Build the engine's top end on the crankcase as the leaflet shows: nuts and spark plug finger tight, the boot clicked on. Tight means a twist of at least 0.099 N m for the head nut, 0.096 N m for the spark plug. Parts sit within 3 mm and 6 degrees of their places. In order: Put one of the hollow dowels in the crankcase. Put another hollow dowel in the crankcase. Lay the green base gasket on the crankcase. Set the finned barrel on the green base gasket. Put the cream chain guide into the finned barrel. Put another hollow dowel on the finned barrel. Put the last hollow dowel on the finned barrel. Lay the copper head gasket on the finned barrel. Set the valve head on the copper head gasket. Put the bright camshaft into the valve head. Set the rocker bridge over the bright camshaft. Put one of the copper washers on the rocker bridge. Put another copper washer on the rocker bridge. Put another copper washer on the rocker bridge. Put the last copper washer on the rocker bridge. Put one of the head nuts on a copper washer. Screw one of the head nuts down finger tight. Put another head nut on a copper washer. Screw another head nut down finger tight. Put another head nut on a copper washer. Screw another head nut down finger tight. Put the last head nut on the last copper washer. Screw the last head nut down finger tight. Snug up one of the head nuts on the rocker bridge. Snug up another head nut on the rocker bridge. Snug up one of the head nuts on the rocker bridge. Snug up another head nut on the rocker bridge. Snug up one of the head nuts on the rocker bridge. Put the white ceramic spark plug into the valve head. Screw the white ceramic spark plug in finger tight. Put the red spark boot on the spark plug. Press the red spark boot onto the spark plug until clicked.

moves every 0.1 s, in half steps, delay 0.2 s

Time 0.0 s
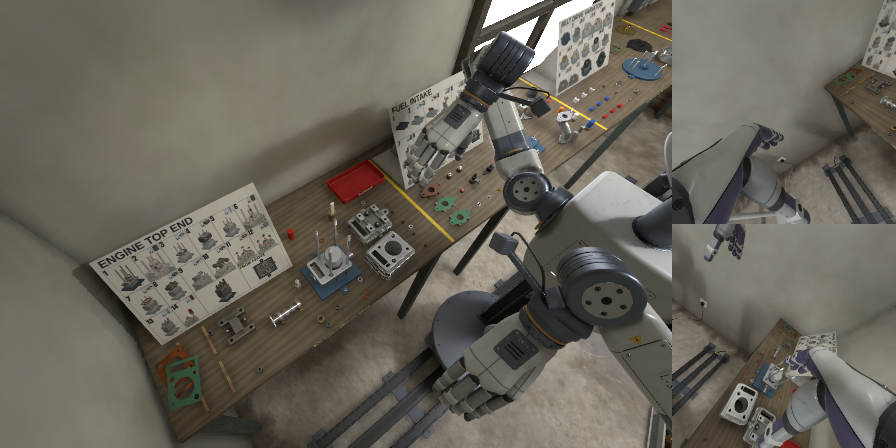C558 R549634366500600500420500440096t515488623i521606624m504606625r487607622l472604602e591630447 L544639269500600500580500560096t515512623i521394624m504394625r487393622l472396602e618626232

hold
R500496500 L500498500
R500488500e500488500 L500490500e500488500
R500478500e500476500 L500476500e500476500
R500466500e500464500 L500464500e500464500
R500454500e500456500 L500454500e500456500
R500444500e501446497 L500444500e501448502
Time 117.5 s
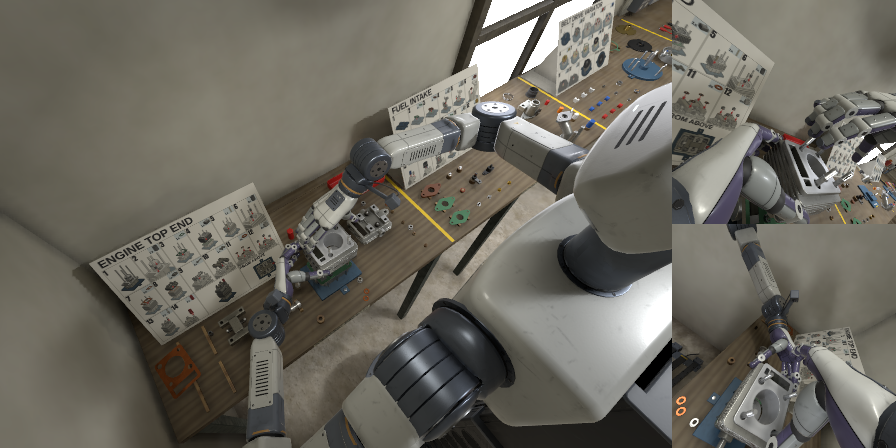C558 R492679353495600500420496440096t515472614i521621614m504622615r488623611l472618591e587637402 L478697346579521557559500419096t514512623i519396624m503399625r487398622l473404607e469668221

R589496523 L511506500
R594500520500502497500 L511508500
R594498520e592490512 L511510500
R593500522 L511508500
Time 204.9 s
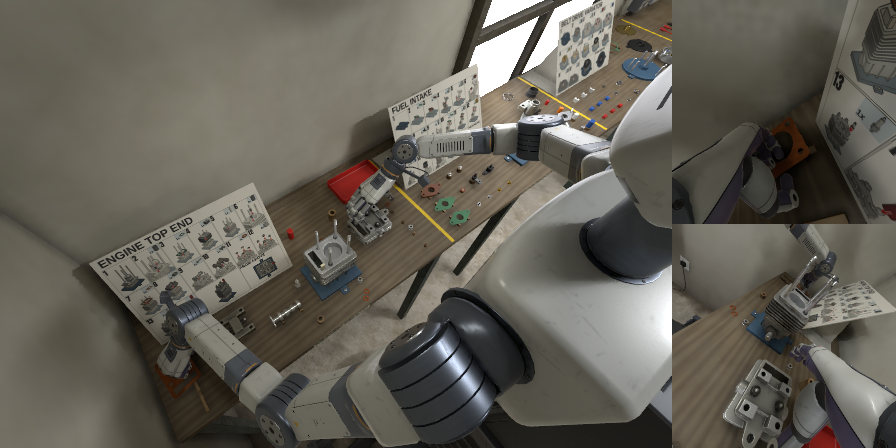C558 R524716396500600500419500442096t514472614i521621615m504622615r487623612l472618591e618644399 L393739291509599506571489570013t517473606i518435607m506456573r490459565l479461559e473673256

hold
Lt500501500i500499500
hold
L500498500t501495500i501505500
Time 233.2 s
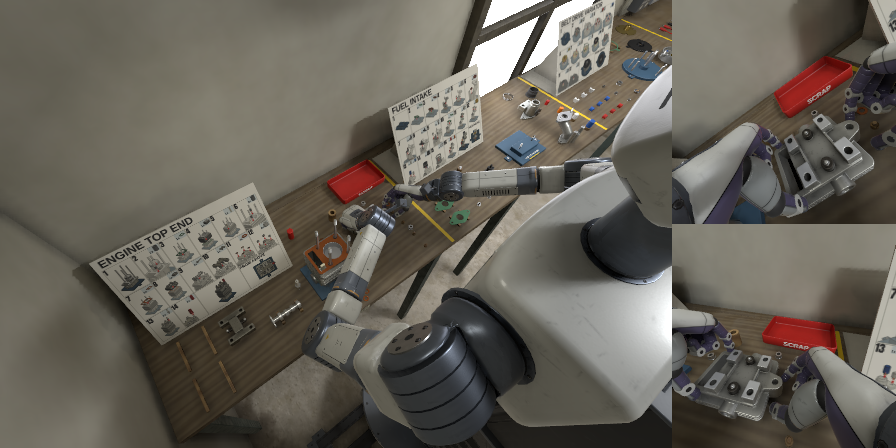C558 R539730405452582468444500583022t515522624i515575625m506544574r490540566l479539559e648658379 L512729388507600505557501418053t518500624i513408625m506455562r490457556l478459551e491677288

R489502491i500497500
R486502491 Lt501459495
R487502493i500497500
R489504494
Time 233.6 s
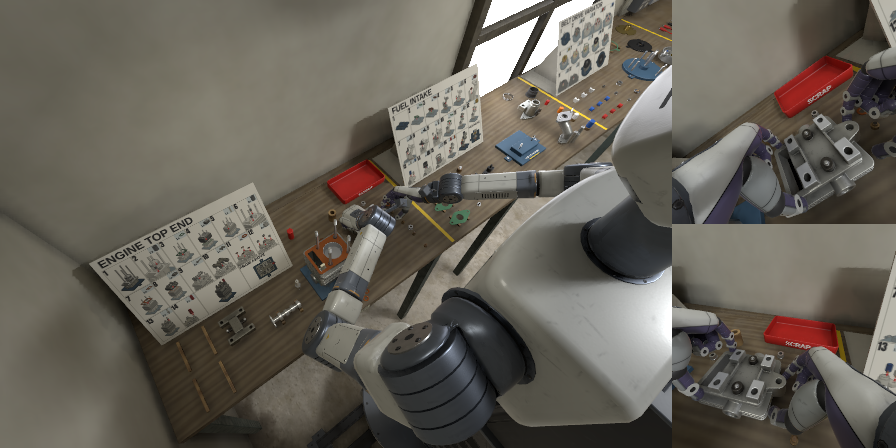C558 R538731404452582469445500584026t515519624i515577625m506544574r490540566l479539559e648660377 L512729388507600505558501418053t517500624i513408625m506455562r490457556l478459551e491677288

Ri500496500
R496502496t500501500i500497500
Rt501505499i501494499m500500499 Lt501459495i505538496
Rt501510499i501490499m500500497r500500497l500500498
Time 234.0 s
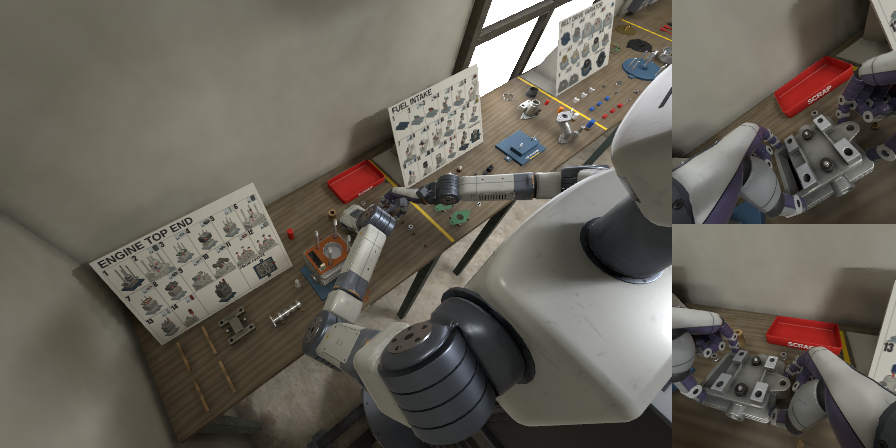C558 R537731403452582469445500584026t514519624i514577626m506544574r490540566l479539559e647661376 L512729389507600505558501418053t516500624i513408625m506455562r490457556l478459551e491677288

Rt501508499l501500497
Rt500496501i500499500m500500501r500500501l500500501
Rr500500502l500500502
Rt500493501i501502500
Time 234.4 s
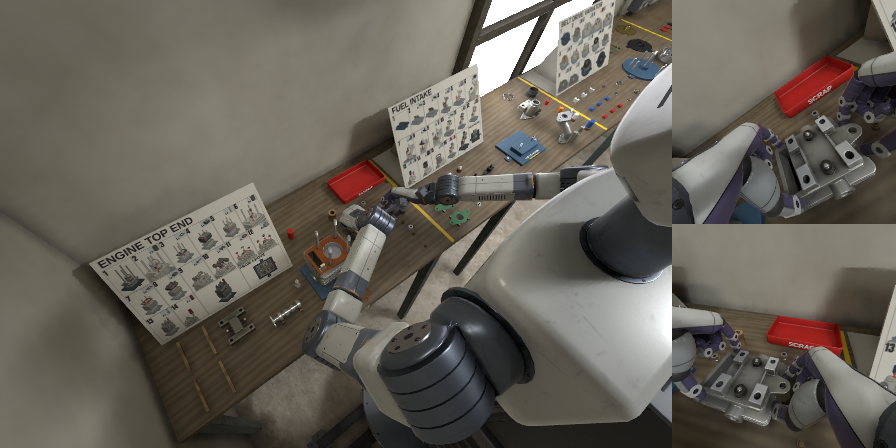C558 R536731403452582469445500584016t515527623i515573625m507544572r490540563l479539558e646661376 L512729389507600505558501418053t514499624i515408625m506455562r490457556l478459551e491677288

Rr500500501
hold
R500500503
R498498504
R497498506500498500500
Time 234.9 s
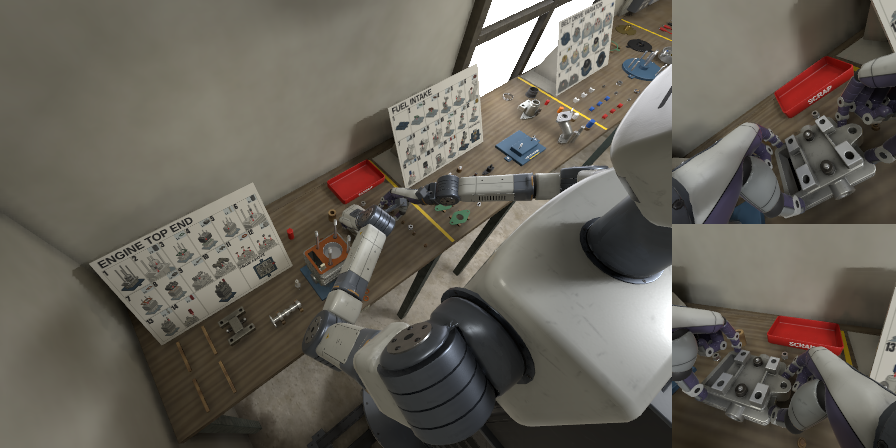C558 R536731403452582468445500584025t515520625i515575625m507544574r490540566l479539559e646661376 L512729389507600505558501418053t514499624i515408625m506455562r490457556l478459551e491677288

R497498506
Ri499500500
hold
R500500500
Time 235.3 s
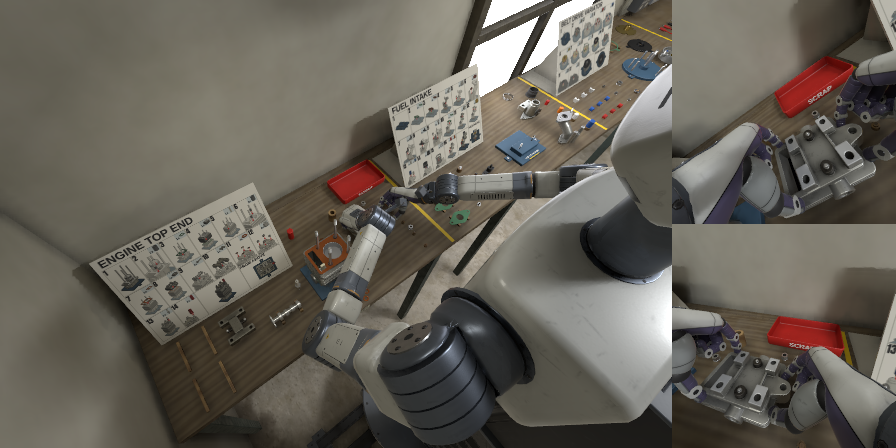C558 R536731404452582468445500583025t515520625i516575625m507544574r490540566l479539559e646661377 L512729389507600505558501418053t514499624i515408625m506455562r490457556l478459551e491677288

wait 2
Rt500506500i500495500
hold
Ri500495500
Rt500505500i500495500
Rt500504500i500495500
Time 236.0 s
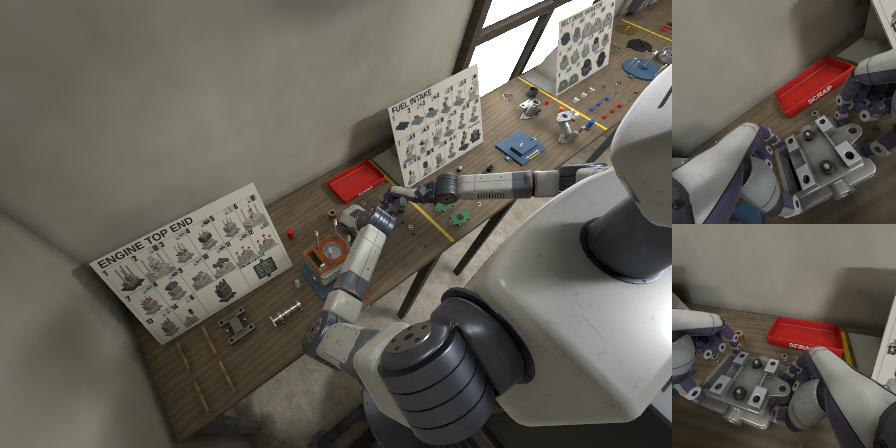C558 R536731404452582468445500583019t515524625i515571625m507544574r490540566l479539559e646660377 L512729389507600505558501418053t514499624i515408625m506455562r490457556l478459551e491677288

Rt500505500i500499500
Rt500505500
Rt500505500
Rt500502499i501496499
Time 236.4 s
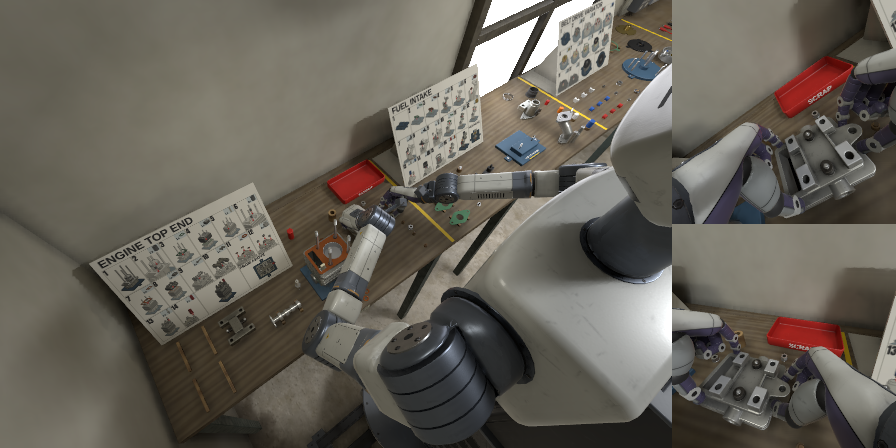C558 R535731404452582468445500583014t515528625i515569626m507544574r490540566l479539559e646660377 L512729389507600505558501418053t514499624i515408625m506455562r490457556l478459551e491677288

Rt500506498i501490498m500500499r500500499l500500499
Rt501512496i502484496m500500497r500500497l500500497 Lt505459495
Rt501514495i502483495l501500497
Rt501514495m500500497r500500497
Rt502514495i503483495m500500497r500500497l501501497
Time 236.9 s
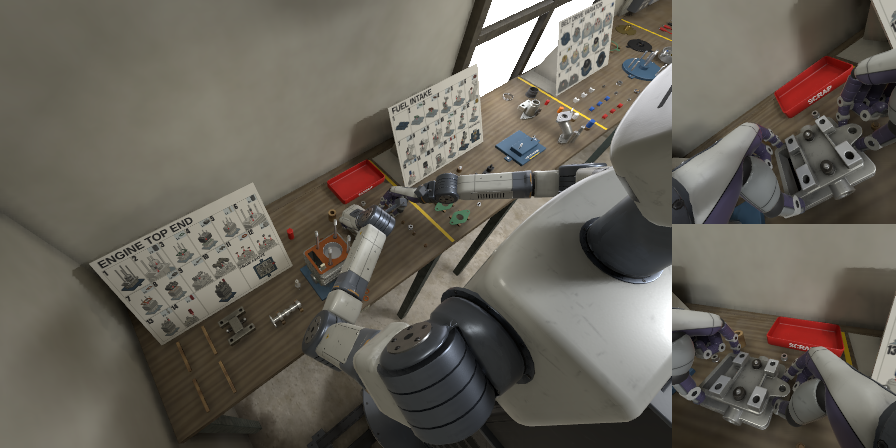C558 R536731404452582468445500583009t515532624i515568625m507544572r490540564l479539558e646660377 L512729389507600505558501418053t514499624i515408625m506455562r490457556l478459551e491677288

Rt502515495m500500497
Ri503483495m500500497r500500497l500500498
Rm500500497r500500497l500500498
Rm500500497l500500498
R499496499 L503498500
Rm500500497r499501498l500501499 L503496500
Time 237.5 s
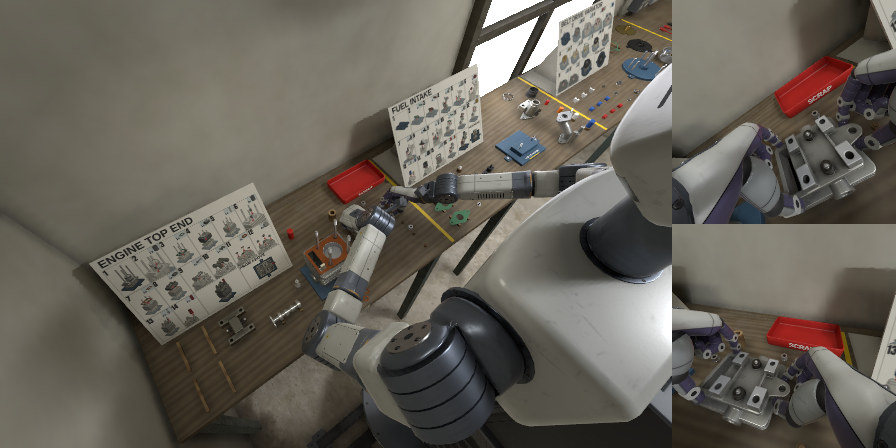C558 R536731404452582468445500583009t515532624i515568625m507544566r491540559l479540553e646661377 L512729389507600505558501418053t514499624i515408625m506455562r490457556l478459551e491677288

R497492497 L503492500
R497490497 L501490501
R497486497m500501499r500502499l500501499 L501486501
R499482499 L500482503
R499482499 L500482503
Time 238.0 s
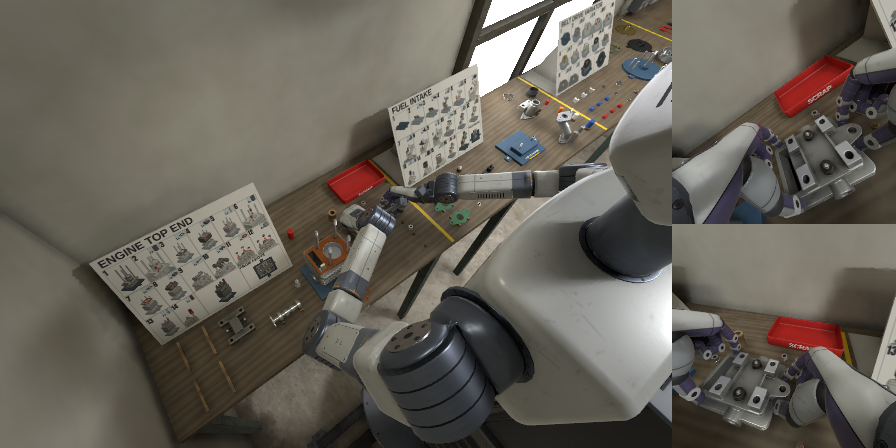C558 R535731404453582468445501583009t515532624i515568625m507544563r490541557l479541552e646661377 L512729388507600505558500418053t514499624i515408625m506455562r490457556l478459551e491677288

R501484499 L501482504
R500488500 L503486503
L503488503
R499494499
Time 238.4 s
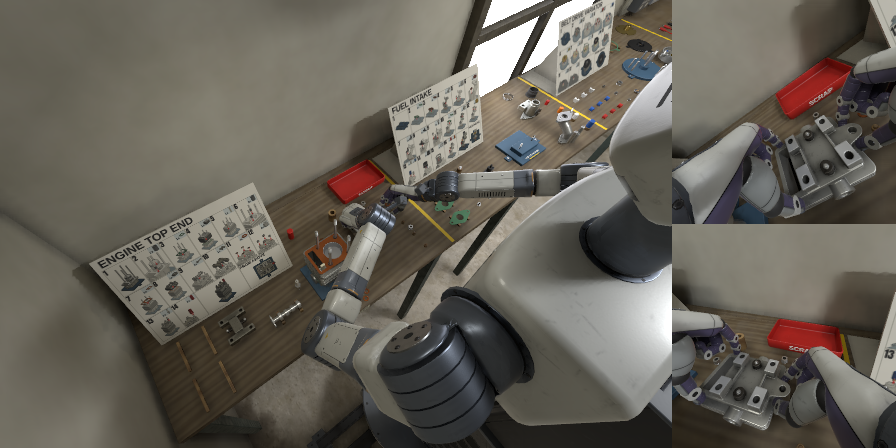C558 R535728404453582468445501583010t515532624i515568625m507545562r490542556l478542551e647660377 L512727389507600505558500418053t514499624i515408625m506455562r490457556l478459551e490677288

L501492501
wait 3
R499490499 L501486501
R499484499 L501480501
R500472497t503516495 L500470500
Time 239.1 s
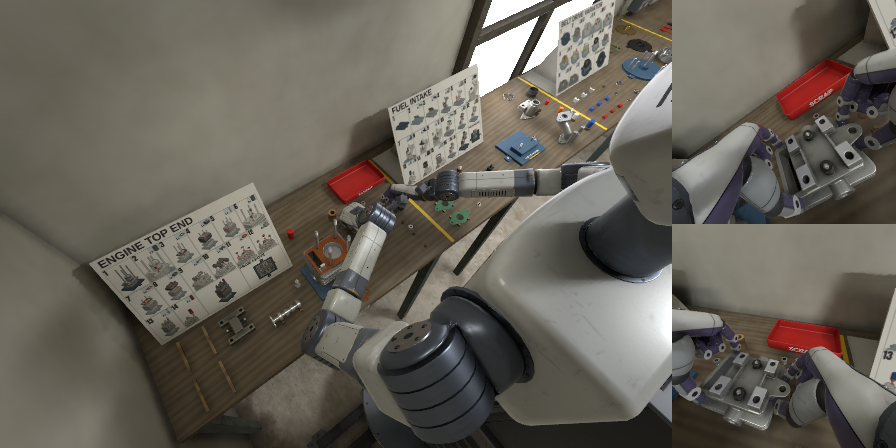C558 R535728404453582468445501583010t515532624i515568625m507545562r490542556l478542551e647660378 L512726389507600505558500418053t514499624i515408625m506455562r490457556l478459551e490677288

R499464496 L499462496
R497456494501498501500 L497452494e483494502
R495448491 L496444493500498500500e482492504
R496438493 L496434496
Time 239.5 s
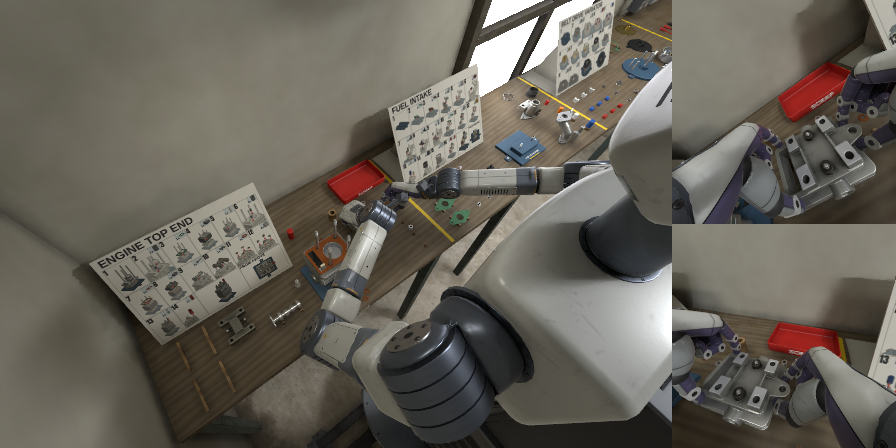C558 R535724403453582468445501583010t515532624i515568625m507545562r490542556l478542551e648659378 L512723388507600505558500418053t514499624i515408625m506455562r490457556l478459551e490677288

R497432491 L496428496
R497428491 L497424494
R496426490 L497424491t506459495
R493422490499498501500 L496424490
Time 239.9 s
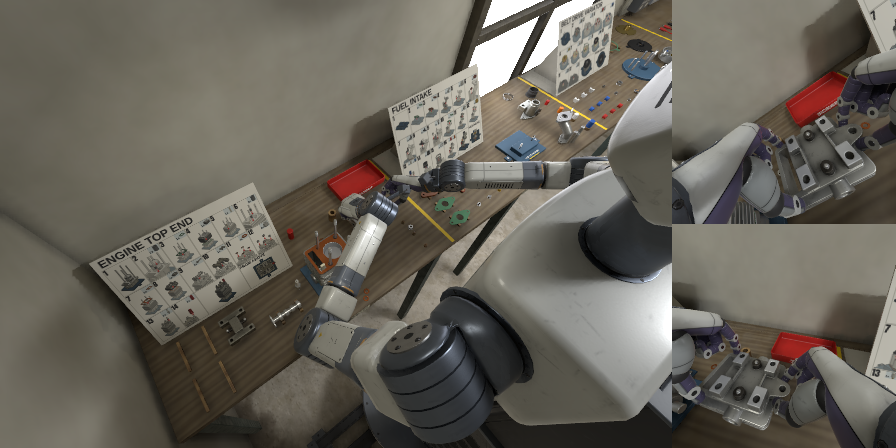C558 R535714402452582468444500583010t515532624i515568625m507545562r490542556l478542551e650656379 L511712387507600505558500419053t514499624i515408625m506455562r490457556l478459551e487675289

R493422490 L496424490501498501500
R493424490 L496424493e485484519
R492426488 L496422493500498500500e487482524
R492428488 L494422494e485480525
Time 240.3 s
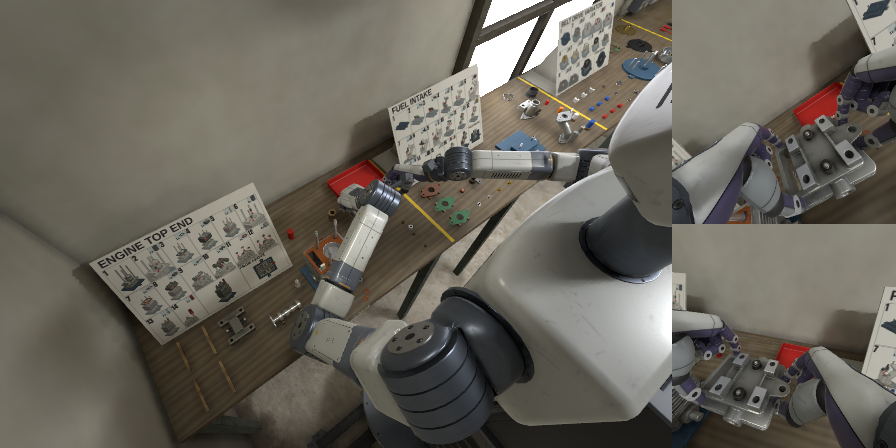C558 R534700401452582467444500583010t515532624i515568625m507545562r490542556l478542551e652652382 L510699385506600505558500419053t515500624i515408625m506455562r490457556l478459551e485674290

R490428487t504515495 L492426491500498500500
R489430486501498501500e494480520 L490426487e480476522
R486430483 L488424481e463466522
R481432477 L484424477e459464517
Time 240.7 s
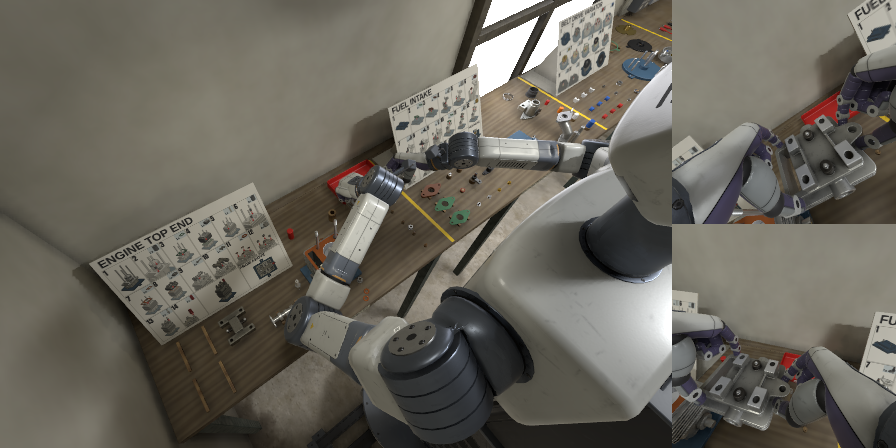C558 R532687399452582468444500583010t515532624i515568625m507545562r490542556l478542551e652648385 L509686384506600505559500419053t514500624i515408625m506455562r490457556l478459551e482670294

R475436471499498501500 L478430471e466470511
R471446464 L474440464500498500500e472482497
R467456457 L467448457
R463470450 L461466451
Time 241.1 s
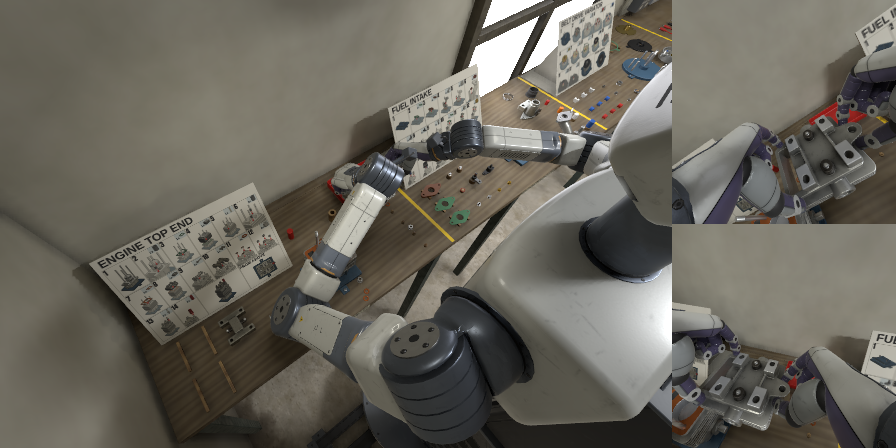C558 R529675395452582468443499582010t515532624i515568625m507545562r490542556l478542551e649646388 L506673380506600505559500419053t515499624i515408625m506455562r490457556l478459551e475665297

R457480444 L455478447
R456494442 L452492444
R455500441 L452496444
R456502442 L452500444
